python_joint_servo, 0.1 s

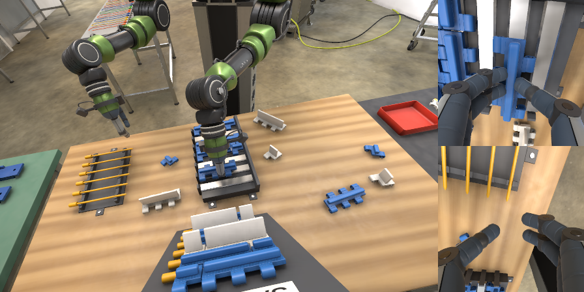R joints 0 -6 105 26 -75 131, 457 -183 122, -6 -7 -100, -68 -73 9, 27, tips 0 -22 145, 12 21 146, -12 21 146. L joints -13 -3 93 -25 -65 -132, 475 164 72, -8 -5 -100, 87 49 -10, 6, tips 0 12 144, 12 -12 146, -12 -12 146. Torso joints 793. Base. Camera 778 328 576, -57 -29 -77, -35 93 -10
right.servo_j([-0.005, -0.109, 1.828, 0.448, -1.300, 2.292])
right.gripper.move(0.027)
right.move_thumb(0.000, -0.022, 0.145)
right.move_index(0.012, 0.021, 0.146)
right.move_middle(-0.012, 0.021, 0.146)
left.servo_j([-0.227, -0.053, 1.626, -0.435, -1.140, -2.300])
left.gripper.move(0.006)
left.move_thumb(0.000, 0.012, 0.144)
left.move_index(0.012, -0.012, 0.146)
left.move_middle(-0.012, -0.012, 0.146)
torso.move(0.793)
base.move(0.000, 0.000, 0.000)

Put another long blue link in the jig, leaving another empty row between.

right.gripper.move(0.026)
left.servo_j([-0.224, -0.049, 1.596, -0.434, -1.118, -2.293])
left.gripper.move(0.000)
left.move_thumb(0.000, -0.007, 0.135)
left.move_index(0.012, 0.004, 0.139)
left.move_middle(-0.012, 0.004, 0.139)
